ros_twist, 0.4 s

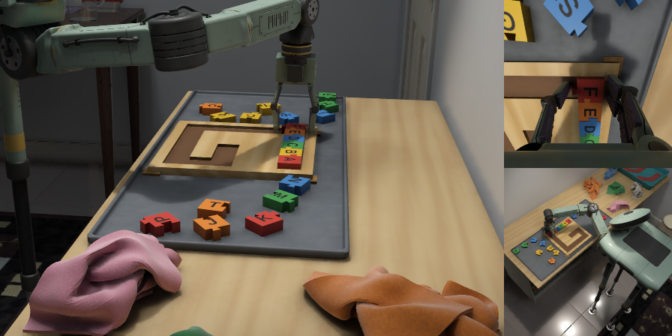R 735 157 41, 0 0 -100, 100 2 0, 63. Base. Camera 826 -1457 517, -11 93 -34, 99 12 1

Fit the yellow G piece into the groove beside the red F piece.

twist: {linear: {x: -0.005, y: 0.006, z: 0.033}, angular: {x: 0.00, y: 0.00, z: 0.00}}
gripper: {position: 0.063}
cmd_vel: {linear: {x: 0.000, y: 0.000}, angular: {z: 0.000}}
